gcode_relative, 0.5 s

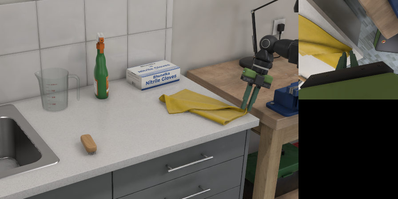R 592 -169 942, 23 28 -93, -94 -20 -29, 13. Camera 572 1633 1777, 20 -89 -42, -97 -23 2

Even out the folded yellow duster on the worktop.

G91 G1 X-19.5 Y-5.2 Z0.2 A-0.1 B-0.4 C0.5 S19.3
